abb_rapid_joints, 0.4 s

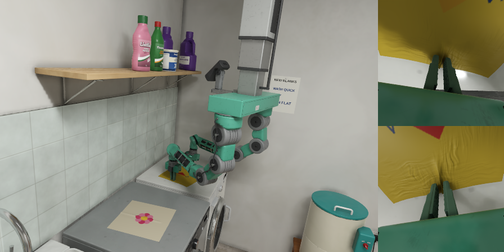R joints 0 -9 48 56 149 119 46, 481 -196 2, -1 17 -99, 100 7 0, 13. L joints -21 2 28 70 144 120 75, 464 39 -1, 1 -9 -100, -100 -8 0, 13. Torso joints 369. Base. Camera -526 1345 841, 55 -80 -25, -81 -58 8
T_ROB_R: MoveAbsJ [0.2,-8.8,48.1,56.5,149.5,119.1,46.3], vmax, fine, tool0;
T_ROB_R: g_MoveTo 12.6;
T_ROB_L: MoveAbsJ [-20.8,1.6,27.6,70.1,143.8,119.7,75.1], vmax, fine, tool0;
T_ROB_L: g_MoveTo 12.7;
Set_torso [369.4];
Set_base [0.0,0.0,0.0];

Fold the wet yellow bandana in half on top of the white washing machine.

T_ROB_R: MoveAbsJ [0.3,-9.9,48.5,57.3,149.3,119.3,46.0], vmax, fine, tool0;
T_ROB_R: g_MoveTo 17.6;
T_ROB_L: MoveAbsJ [-21.0,1.0,27.8,70.6,143.7,119.8,75.2], vmax, fine, tool0;
T_ROB_L: g_MoveTo 12.6;
Set_base [0.0,0.1,0.0];
